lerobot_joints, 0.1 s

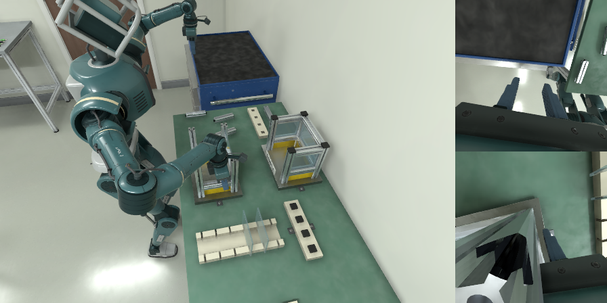R joints 99 64 -113 118 -100 70 49, 418 -274 81, 14 1 -99, 12 -99 0, 43. L joints 85 95 -62 113 99 -111 18, 312 467 261, 1 2 -100, -2 -100 -2, 43. Torso joints 433. Base. Camera 382 -852 857, 6 69 -73, 100 -8 0
{"right_j1.pos": 99.5, "right_j2.pos": 63.8, "right_j3.pos": -113.4, "right_j4.pos": 118.1, "right_j5.pos": -99.7, "right_j6.pos": 69.7, "right_j7.pos": 49.1, "right_grip.pos": 39, "left_j1.pos": 84.6, "left_j2.pos": 95.0, "left_j3.pos": -61.7, "left_j4.pos": 112.7, "left_j5.pos": 98.7, "left_j6.pos": -110.8, "left_j7.pos": 18.4, "left_grip.pos": 39, "t1.pos": 433.3, "forward.pos": 0.0, "left.pos": 0.0, "turn_left.pos": 0.0}

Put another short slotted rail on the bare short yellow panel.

{"right_j1.pos": 100.0, "right_j2.pos": 64.0, "right_j3.pos": -113.0, "right_j4.pos": 118.3, "right_j5.pos": -99.1, "right_j6.pos": 70.4, "right_j7.pos": 48.9, "right_grip.pos": 39, "left_j1.pos": 84.6, "left_j2.pos": 95.0, "left_j3.pos": -61.7, "left_j4.pos": 112.7, "left_j5.pos": 98.7, "left_j6.pos": -110.8, "left_j7.pos": 18.4, "left_grip.pos": 39, "t1.pos": 433.3, "forward.pos": 0.0, "left.pos": -0.1, "turn_left.pos": 0.0}
